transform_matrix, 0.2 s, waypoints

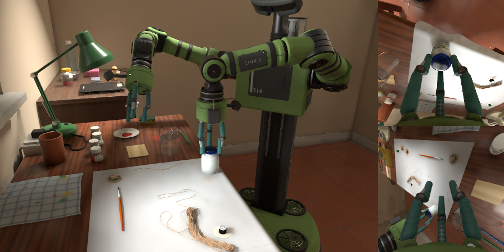R 595 -259 909, 58 27 -76, 3 -95 -32, 41. L 519 -48 828, 0 0 -100, -5 100 0, 44. Camera 1219 288 1202, -80 -47 -37, -50 86 0
right matrix: 0.811 0.026 0.584 0.595 -0.167 -0.947 0.274 -0.259 0.560 -0.320 -0.764 0.909; gripper: 0.041
left matrix: -0.999 -0.052 0.000 0.519 -0.052 0.999 0.004 -0.048 0.000 0.004 -1.000 0.828; gripper: 0.044

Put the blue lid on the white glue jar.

left matrix: -0.999 -0.052 0.000 0.519 -0.052 0.999 0.003 -0.048 0.000 0.003 -1.000 0.823; gripper: 0.030
